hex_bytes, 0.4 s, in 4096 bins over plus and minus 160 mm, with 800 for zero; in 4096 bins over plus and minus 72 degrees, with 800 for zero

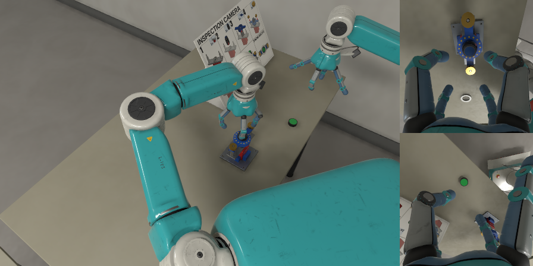R 379 677 750, 0 100 0, -64 0 -77, 50, tips 0 -32 123, 93 0 111, 0 32 123, -95 0 110. L 119 718 603, 0 100 0, 100 0 7, 74, tips 0 44 123, 44 0 123, 0 -44 123, -44 0 124. Camera 897, 0 78 62, 100 0 0

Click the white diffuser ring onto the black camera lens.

8008008008008008009978008008008008008008008008008008008005E45BB80F80A7FE7F168B800800800800800800800800800800800800
